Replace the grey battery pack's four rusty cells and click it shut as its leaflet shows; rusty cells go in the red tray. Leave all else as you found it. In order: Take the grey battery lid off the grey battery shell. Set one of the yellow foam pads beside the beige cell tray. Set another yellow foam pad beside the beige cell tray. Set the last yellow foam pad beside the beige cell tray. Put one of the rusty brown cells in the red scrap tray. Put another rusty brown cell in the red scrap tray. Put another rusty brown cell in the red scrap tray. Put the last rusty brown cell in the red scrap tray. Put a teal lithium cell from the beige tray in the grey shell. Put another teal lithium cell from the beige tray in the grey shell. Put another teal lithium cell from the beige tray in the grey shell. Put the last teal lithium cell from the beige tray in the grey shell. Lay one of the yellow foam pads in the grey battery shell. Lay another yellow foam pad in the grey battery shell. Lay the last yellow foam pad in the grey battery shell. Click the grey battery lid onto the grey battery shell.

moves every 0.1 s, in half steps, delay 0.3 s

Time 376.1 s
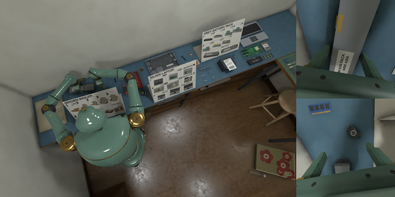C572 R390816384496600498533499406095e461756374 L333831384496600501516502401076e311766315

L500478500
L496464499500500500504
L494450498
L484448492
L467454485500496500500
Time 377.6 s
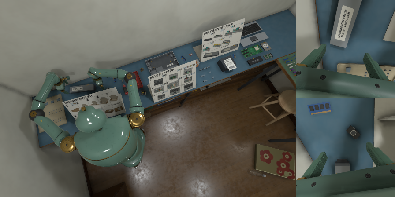C572 R390816384496600498533499406095e461756374 L309806375496600501523502403090e300753302

L478488491
hold
hold
hold
hold
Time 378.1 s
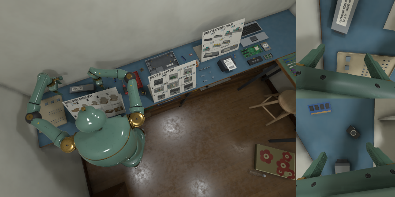C572 R390816384496600498533499406095e461756374 L301802371496600501526502403095e298752298

hold
hold
hold
hold
hold
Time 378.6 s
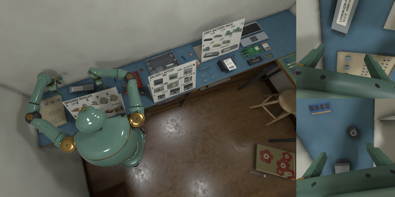C572 R390816384496600498533499406095e461756374 L301802371496600501526502403095e298752298

hold
hold
hold
hold
hold
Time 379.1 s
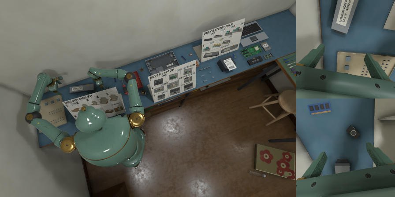C572 R390816384496600498533499406095e461756374 L301802371496600501526502403095e298752298

done
